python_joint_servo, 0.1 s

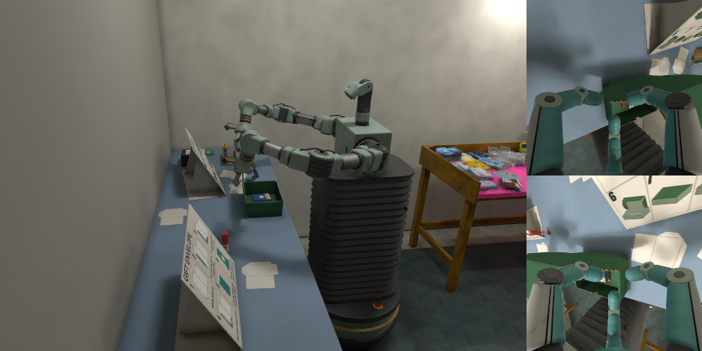R joints 93 46 -74 89 -106 97 -40, 577 -197 221, 19 45 -87, -54 -69 -48, 36, tips 0 -26 132, 23 13 132, -23 13 133. L joints 102 39 -90 78 -93 89 -50, 605 158 220, 14 -46 -88, 41 -78 47, 36, tips 0 26 133, 22 -13 133, -22 -13 133. Torso joints 257. Base. Camera 710 1680 896, -12 -91 -40, -99 13 0
right.servo_j([1.623, 0.810, -1.297, 1.545, -1.848, 1.691, -0.695])
right.gripper.move(0.036)
right.move_thumb(0.000, -0.026, 0.132)
right.move_index(0.023, 0.013, 0.132)
right.move_middle(-0.023, 0.013, 0.133)
left.servo_j([1.779, 0.674, -1.578, 1.365, -1.616, 1.548, -0.880])
left.gripper.move(0.036)
left.move_thumb(0.000, 0.026, 0.133)
left.move_index(0.022, -0.013, 0.133)
left.move_middle(-0.022, -0.013, 0.133)
torso.move(0.257)
base.move(0.000, 0.000, 0.000)

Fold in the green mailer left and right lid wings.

right.servo_j([1.611, 0.804, -1.298, 1.548, -1.854, 1.676, -0.692])
right.gripper.move(0.035)
right.move_thumb(0.000, -0.025, 0.132)
right.move_index(0.022, 0.013, 0.132)
right.move_middle(-0.022, 0.013, 0.133)
left.servo_j([1.769, 0.673, -1.577, 1.377, -1.622, 1.531, -0.856])
left.move_thumb(0.000, 0.026, 0.132)
